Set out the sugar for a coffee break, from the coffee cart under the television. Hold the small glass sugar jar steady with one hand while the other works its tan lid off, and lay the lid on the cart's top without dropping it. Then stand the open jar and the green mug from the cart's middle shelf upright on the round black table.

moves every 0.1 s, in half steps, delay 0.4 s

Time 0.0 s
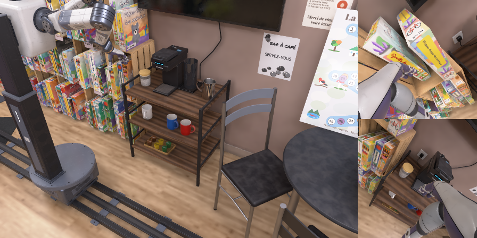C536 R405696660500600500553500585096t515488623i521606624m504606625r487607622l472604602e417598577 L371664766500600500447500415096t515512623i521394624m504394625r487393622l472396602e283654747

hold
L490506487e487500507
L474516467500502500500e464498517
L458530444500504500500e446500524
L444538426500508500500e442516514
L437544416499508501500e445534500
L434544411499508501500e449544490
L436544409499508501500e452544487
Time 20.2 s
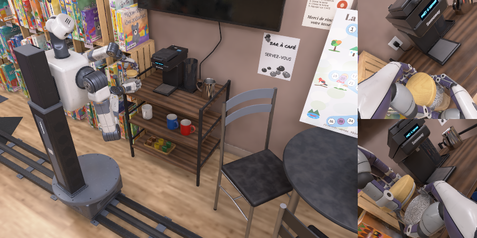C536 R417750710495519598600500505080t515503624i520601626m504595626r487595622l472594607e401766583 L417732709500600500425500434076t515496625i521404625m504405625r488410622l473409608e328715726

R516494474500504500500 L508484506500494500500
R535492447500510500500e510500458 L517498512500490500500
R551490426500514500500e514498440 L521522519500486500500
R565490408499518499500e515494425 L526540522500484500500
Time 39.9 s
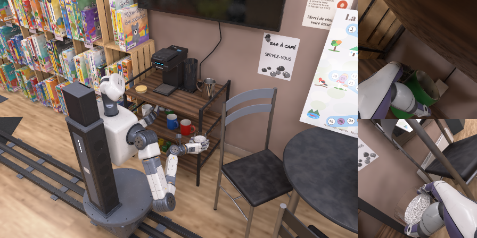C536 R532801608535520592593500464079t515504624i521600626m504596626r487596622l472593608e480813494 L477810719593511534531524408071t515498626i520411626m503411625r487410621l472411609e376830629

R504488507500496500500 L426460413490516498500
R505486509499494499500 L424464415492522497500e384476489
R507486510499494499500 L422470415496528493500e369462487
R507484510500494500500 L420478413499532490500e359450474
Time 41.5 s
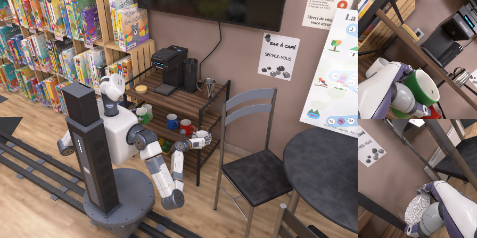C536 R536795613526520595596500474079t514504624i521600626m504596626r487596622l472594608e490809496 L436794669600503500499517402071t514498626i520411626m503411625r487410621l472411609e316814608

R497496500
Rt503538494i500491502m500486499r501493501l500498501
hold
Lt502470499i501516499
hold
R500494500 L500496500
R500488500e506486497 L500488500e499490501
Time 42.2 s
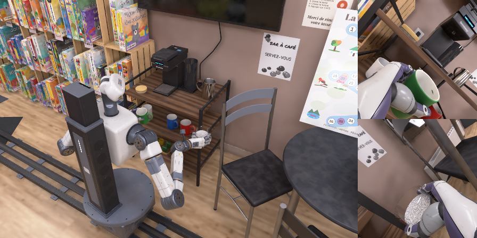C536 R535794613526520595596500474079t515504624i520600626m503596626r487596622l471594608e490809496 L436794669600503500500517402071t514498626i520411626m503411625r487410621l472411609e316814608

R500478500e504474496 L499478499e500478500
R499466499e502464496 L499466499e500466497
R499456499e500458497 L499458499e500460500
R499446499e503452500 L500448500e498454504
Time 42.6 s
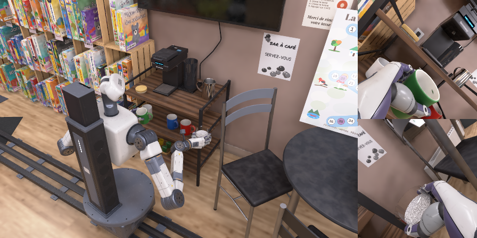C536 R535794613526520595596500474079t515504624i520600626m503596626r487596622l471594608e491809496 L436794669600503500500517402071t514497626i521412626m504411625r488410621l472411609e316813609

R500438500e507448502 L500440500e497450511
R500438500e506448500 L500440500t503471500r500506501e498450510
R500444500e503450500 L499446499e498450504
R499450499e500450497 L499452499e499452499
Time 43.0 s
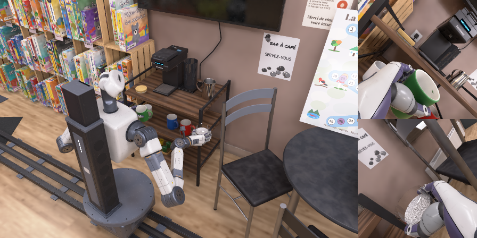C536 R535786613526520595596500474079t515504624i520600626m503596626r487596622l471594608e491801496 L436786669600503500500517402071t514497626i521412626m504411625r488410621l472411609e316806609

R499452499e500450497 L497452500e499452499
R499450499e500450497 L499450501r500504500e500454500
R500448500e501452499 L500450500e500454503
R500450500e500452500 L500452500e500454500
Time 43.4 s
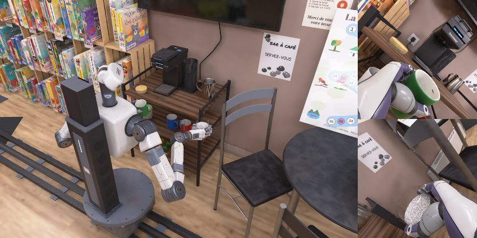C536 R535776613526520595596500474079t515504624i520600626m503596626r487596622l471594608e492792497 L436775669600503500500517402071t516498626i521412626m504411625r487410622l472411609e316796610

R500450500e499452499 L499452499e500452500
R499450499e500450497 L499450499e501452499
R499448499e501450499 L499448499e500452500
R499450499t501538494i501491502r500494500e501452499 L500450500t500470500e501454501
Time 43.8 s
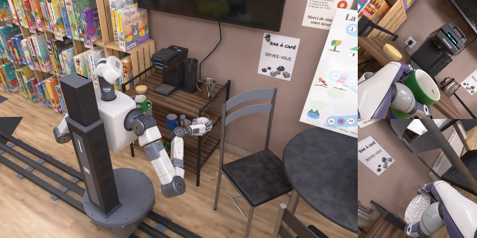C536 R535766613526520595596500474079t515504624i520600626m503596626r487596622l471594608e492782497 L436766669600503500499517402071t516498626i521412626m504411625r487410622l472411609e316787610

R500450500e500452500 L500452500e500454500
R500448500e501450499 L500450500e500452500
R499448499e501450499 L499450499e500450500
R499450499r501493501e500450497 L497450500e500452500
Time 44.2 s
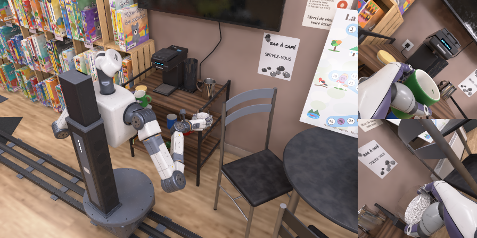C536 R535757613526520595596500474079t515504624i520600626m503596626r487596622l471594608e492773496 L436757669600503500500517402071t516498626i521412626m504411625r487410622l472411609e316778610

R499452499e499452499 L499452499e500452500
R500450500e500452500 L500452500e501454499
R499452499e499452499 L500456500e502454496
R499458499e494452497 L500462500e503454489
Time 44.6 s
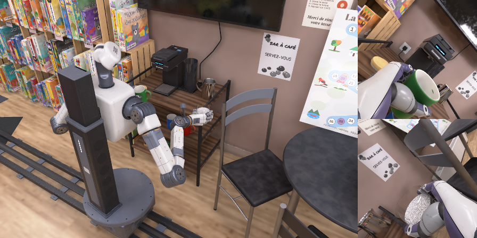C536 R535748613526520595596500474079t514504624i520600626m503596626r487596622l471594608e492764496 L436747669600503500499517402071t515498626i521412626m504411625r487410622l472411609e316768610

R499472499e493462496 L499472499e503464489
R500484500e496480498 L499484499e503480492
Re501494499 Le500496497
hold
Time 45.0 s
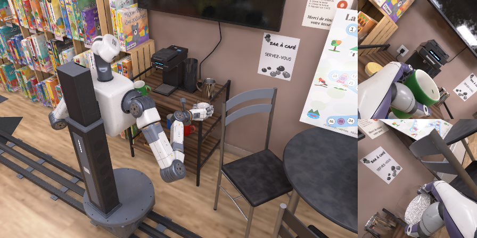C536 R535739613526520595596500474079t514504624i520600626m503596626r487596622l471594608e491754496 L436739669600503500500517402071t515498626i521412626m504411625r487410622l472411609e316759609

hold
hold
hold
hold
